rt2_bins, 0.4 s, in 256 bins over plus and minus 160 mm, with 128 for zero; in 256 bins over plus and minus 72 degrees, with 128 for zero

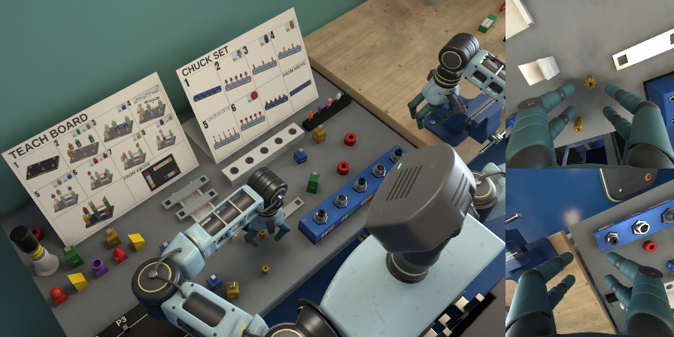R 308 -487 191, 0 0 -100, 38 93 0, 44, tips 19 -30 131, 19 30 131, -19 29 131, -19 -30 131. L 374 19 52, 0 0 -100, -38 -92 0, 41, tips 19 28 131, 19 -28 131, -19 -28 131, -19 27 131. Base. Camera -24 393 1119, 44 -37 -82, -64 -77 0

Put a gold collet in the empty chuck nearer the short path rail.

0 128 128 128 128 128 128 156 128 128 128 128 128 128 128 128 128 128 128 128 127 128 122 128 128 128 181 128 125 128 128 132 128 128 131 128 128 125 128 128 128 128
